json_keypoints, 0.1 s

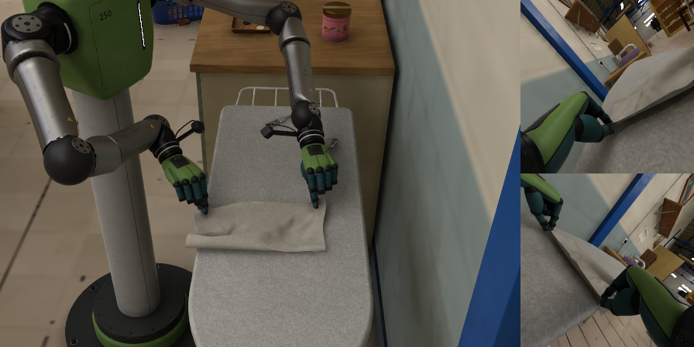R 457 -163 902, 44 -19 -88, 81 -34 48, 0, tips 14 41 125, 17 52 126, 6 45 63, -10 43 56, -22 42 51. L 669 -9 907, 36 -39 -85, -56 64 -53, 0, tips 13 -40 125, 16 -53 126, 7 -45 63, -10 -43 56, -22 -42 51. Camera 1206 -1059 1924, -43 65 -62, 84 54 -1
{"right": {"points": [403.7, -140.4, 1007.4, 448.5, -159.8, 897.3, 464.7, -166.6, 906.9], "thumb": [13.6, 41.3, 125.0], "index": [16.5, 52.4, 125.8], "middle": [6.2, 44.7, 63.0], "ring": [-10.2, 43.5, 55.7], "little": [-21.8, 41.8, 50.6]}, "left": {"points": [625.9, 37.3, 1008.9, 662.9, -2.8, 901.5, 674.2, -15.6, 912.1], "thumb": [13.4, -40.5, 125.2], "index": [16.4, -52.6, 125.9], "middle": [6.5, -44.7, 62.8], "ring": [-10.2, -43.2, 56.0], "little": [-21.9, -41.7, 50.8]}}

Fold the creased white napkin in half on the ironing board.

{"right": {"points": [401.8, -142.5, 1007.4, 446.7, -161.9, 897.3, 462.8, -168.8, 906.9], "thumb": [17.5, 60.9, 116.5], "index": [20.2, 32.7, 117.2], "middle": [6.3, 44.7, 62.9], "ring": [-10.3, 43.7, 55.5], "little": [-21.1, 41.0, 51.3]}, "left": {"points": [623.9, 36.2, 1008.9, 661.0, -3.9, 901.6, 672.3, -16.7, 912.1], "thumb": [17.3, -61.4, 116.9], "index": [20.8, -31.2, 116.8], "middle": [6.6, -44.8, 62.7], "ring": [-10.4, -43.4, 55.9], "little": [-21.4, -41.7, 50.7]}}
